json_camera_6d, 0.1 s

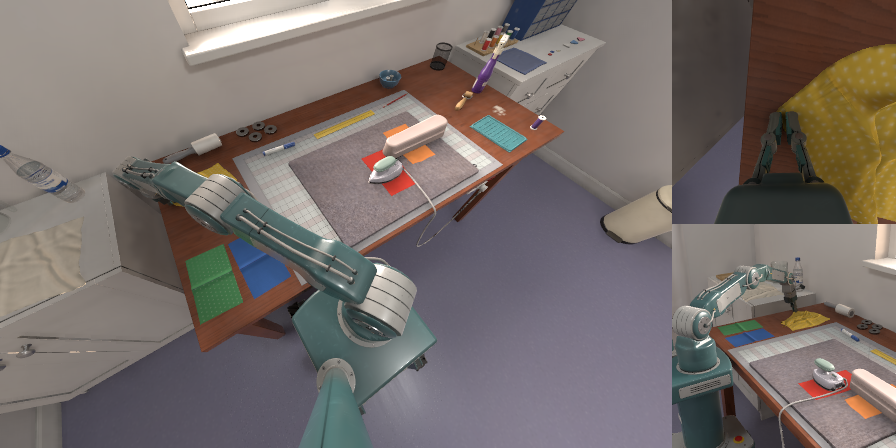R -579 -80 787, -21 27 94, 70 -63 34, 4. Base. Camera 665, 0 -48 -87
{"arm": {"position": [-0.579, -0.080, 0.787], "rotation": [-0.682, -0.729, 0.060, 0.701, -0.627, 0.340], "gripper": 0.004}, "base": [0.000, 0.000, 0.000]}

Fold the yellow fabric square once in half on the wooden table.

{"arm": {"position": [-0.578, -0.079, 0.790], "rotation": [-0.705, -0.707, 0.055, 0.675, -0.646, 0.356], "gripper": 0.005}, "base": [0.000, 0.000, 0.000]}
